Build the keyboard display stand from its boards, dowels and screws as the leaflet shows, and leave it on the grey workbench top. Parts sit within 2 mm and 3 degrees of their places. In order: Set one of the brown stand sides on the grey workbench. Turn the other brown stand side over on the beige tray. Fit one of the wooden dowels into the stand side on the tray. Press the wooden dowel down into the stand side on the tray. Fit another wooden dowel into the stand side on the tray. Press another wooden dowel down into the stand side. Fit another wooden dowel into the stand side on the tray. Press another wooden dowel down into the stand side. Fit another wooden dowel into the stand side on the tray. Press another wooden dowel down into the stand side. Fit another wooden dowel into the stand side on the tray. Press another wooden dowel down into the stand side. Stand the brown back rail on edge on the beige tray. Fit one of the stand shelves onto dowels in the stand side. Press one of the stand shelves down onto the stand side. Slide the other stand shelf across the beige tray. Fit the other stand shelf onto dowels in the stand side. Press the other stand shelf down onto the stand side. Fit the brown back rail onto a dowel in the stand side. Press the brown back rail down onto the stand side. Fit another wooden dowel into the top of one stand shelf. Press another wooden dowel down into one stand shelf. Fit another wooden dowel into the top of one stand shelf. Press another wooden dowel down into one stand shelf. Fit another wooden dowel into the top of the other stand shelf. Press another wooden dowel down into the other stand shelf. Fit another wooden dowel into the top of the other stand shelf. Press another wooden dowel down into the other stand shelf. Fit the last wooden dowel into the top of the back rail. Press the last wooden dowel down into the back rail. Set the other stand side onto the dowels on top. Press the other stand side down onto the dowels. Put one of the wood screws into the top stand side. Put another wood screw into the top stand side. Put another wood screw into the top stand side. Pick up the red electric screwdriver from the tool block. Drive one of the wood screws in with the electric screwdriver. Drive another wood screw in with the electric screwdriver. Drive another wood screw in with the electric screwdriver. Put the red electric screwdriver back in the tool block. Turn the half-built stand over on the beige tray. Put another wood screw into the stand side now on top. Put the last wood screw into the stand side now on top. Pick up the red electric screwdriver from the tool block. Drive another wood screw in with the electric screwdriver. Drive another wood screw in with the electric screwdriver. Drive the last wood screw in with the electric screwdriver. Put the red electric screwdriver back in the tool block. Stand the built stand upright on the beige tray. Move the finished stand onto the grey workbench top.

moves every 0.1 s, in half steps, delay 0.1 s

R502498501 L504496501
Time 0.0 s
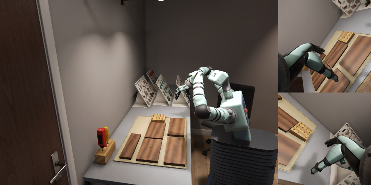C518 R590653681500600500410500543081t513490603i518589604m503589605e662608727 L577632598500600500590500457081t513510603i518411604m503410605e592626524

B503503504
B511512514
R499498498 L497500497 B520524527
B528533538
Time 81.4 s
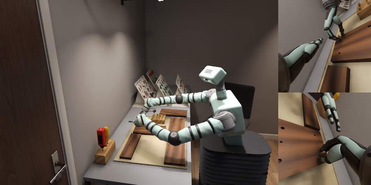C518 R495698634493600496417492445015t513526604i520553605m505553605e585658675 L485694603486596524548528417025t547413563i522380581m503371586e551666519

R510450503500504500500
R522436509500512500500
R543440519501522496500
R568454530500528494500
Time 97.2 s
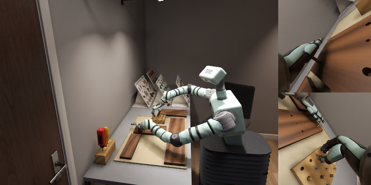C518 R531690656500600500400500494016t512525604i520554606m506554605e615645702 L490711619478593528558536427025t547413562i522380581m503371586e557676530

L502526499
R502498499 L502522499
R501510498 L501522496
R499522498 L501522496
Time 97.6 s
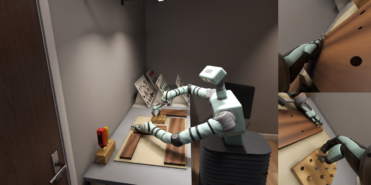C518 R531691657500600500400500494016t512525604i520554606m506554605e615645702 L490715620478593528558536427025t547413562i522380581m503371586e557677532

R499522498 L501524498
R498516499 L501526498
R498508499 L501526498
Lt500501502
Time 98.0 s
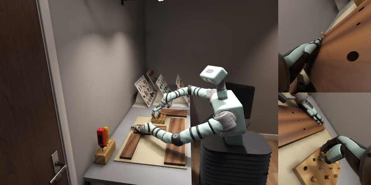C518 R531695656500600500400500494016t512525604i520554606m505554605e614648702 L490716620478593528558536427024t547412561i522380581m503371586e558676533

hold
hold
R498498499 Lt500501503
hold
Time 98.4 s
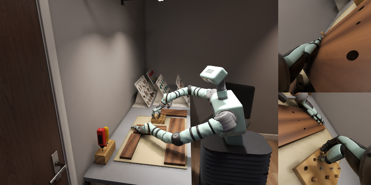C518 R531695656500600500400500494016t512525604i520554606m505553605e614648702 L490716620478593529558536427023t547411560i522380581m503371586e558677533

R496498499
R494498498
Rm500502501 Lt500502504
Lt500503505
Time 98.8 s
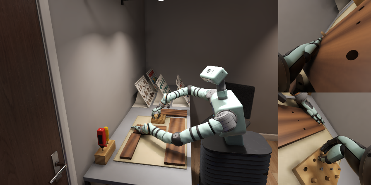C518 R531695656500600500400500494015t512525604i520554606m505552605e614648702 L490716620478593529558536427024t547412560i522380581m503371586e558677533

hold
Rm500504501
Rt500502500i500498500m500500501
Rt500505500i500494500m500496501 Lt499503505
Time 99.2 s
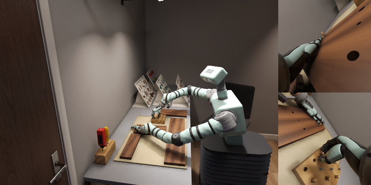C518 R531695656500600500400500494015t512525604i520554606m505552605e614648702 L490716620478593529558536427024t547412561i522380581m503371586e558676533

Rm500496500
Rt500505500i500495500m500495500 Lt499503505
R498498499t500502499i500498499m500498499
Rt501506498i500496498m500496498 Lt498503505
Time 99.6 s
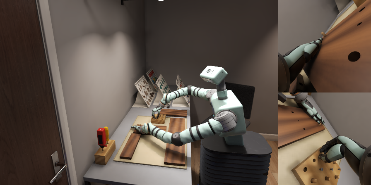C518 R530695656500600500400500494004t513531604i520548605m505548605e614648702 L490716620478593529558536427025t547413562i522380581m503371586e558676533

Rt500499500i500499500m500499500 Lt500503505
Rt500503500i500498500m500498500
Rt500505498i499497499m500497499 Lt501504505
Rt501506498i499497499 Lt499503506
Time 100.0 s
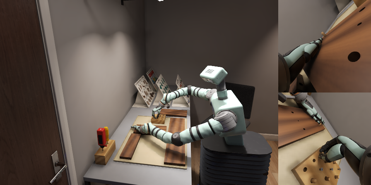C518 R530695656500600500400500494002t513532604i520546605m505546605e614648702 L490716620478593529558537427025t547413562i522380581m503371586e558677533

Lt498503506
hold
Rt500504499i500497499
R498496499 L502512494t499503506
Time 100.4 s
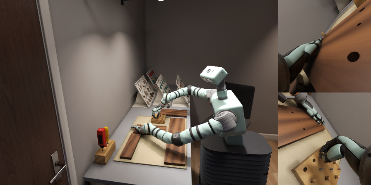C518 R530695656500600500400500494001t513533603i520546605m506546605e614648702 L490716620478593530558537428024t546412562i522380581m503371586e558677533

R498490499 L505492491
R499476498 L505468491
R501460496 L504440493t501503504
R501446488499492502500 L512422489498502501500t501499498
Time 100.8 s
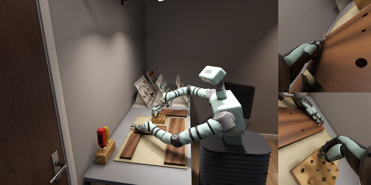C518 R529692656500600500400500494000t513533604i520546605m506545605e614647702 L490711619478593528559536427027t545415567i522380581m503371586e557677530

R497440474499482504500 L521420479496506499500t501498495
R486450454499472504500 L536438461495510496500t500497495
R475466435499466504500 L553464440493514494500
R468490422498464506500 L560482430493514494500
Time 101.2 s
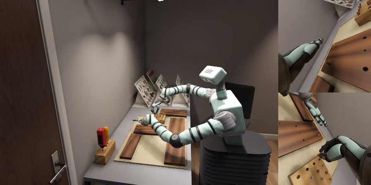C518 R527681649498600499402497478000t513533604i520546605m506545604e611643701 L496697613480594526555533423025t546413563i522380581m503371586e554673522

R469512420498464508500 L561490426493514494500
R474536430498464508500 L544494448493512494500
R481556443496464505500 L521496479
R489558466497476503500
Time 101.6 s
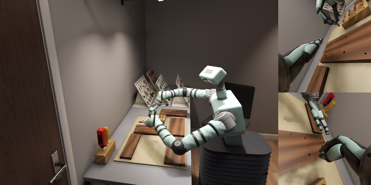C518 R520688631494600496414492449000t513533604i520546605m506545604e600652692 L506695600485596524549528417024t546412562i522380581m503371586e555673505

R497548489499490502500
R502528499
R502508499
R502500499
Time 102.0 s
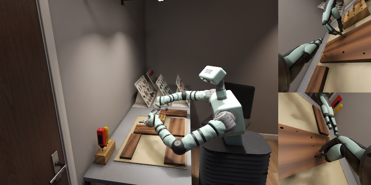C518 R519695630493600495417492445000t513533604i520546605m506545604e599656691 L506695600486596523549527417024t546412562i522380581m503371586e555673505

hold
hold
hold
R504498499
L502500501
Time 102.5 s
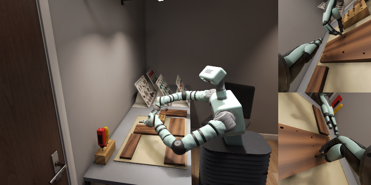C518 R519695630493600495417492445000t513533604i520546605m506545604e599656691 L506695600486596523549527417024t546412562i522380581m503371586e555673505

R504498499
hold
hold
R502500499
R505504497
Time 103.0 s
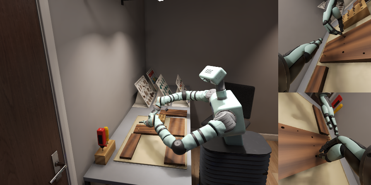C518 R520695630493600495417492445000t513533604i520546605m506545604e600656691 L506695600486596523549527417024t546412562i522380581m503371586e555673506

hold
hold
hold
R502498501
R502500501
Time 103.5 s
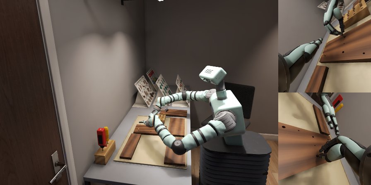C518 R520696630493600495417492445000t513533604i520546605m506545604e600657691 L506695600486596523549527417024t546412562i522380581m503371586e555673506

R501502498
R501504498
R502508499
R502508499
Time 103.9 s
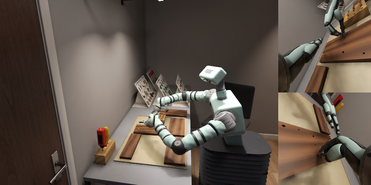C518 R520697630493600495417492445000t513533604i520546605m506545604e600658691 L506695600486596523549527417024t546412562i522380581m503371586e555673506

R502504499
hold
hold
hold
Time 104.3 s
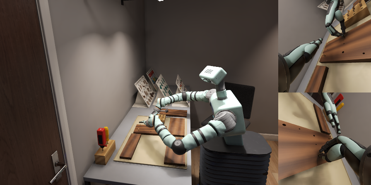C518 R520698630493600495417492445000t513533604i520545605m506545604e600658691 L506695600486596523549527417024t546412562i522380581m503371586e555673506

hold
hold
hold
hold
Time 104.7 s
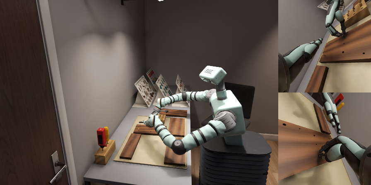C518 R520699630493600495417492445000t513533604i520545605m506544604e600658691 L506695600486596523549527417024t546412562i522380581m503371586e555673506

hold
Rt500501499i499501500m500502500
Rt500496501i500506501m500506501
Rt500492501i500508501m500509501
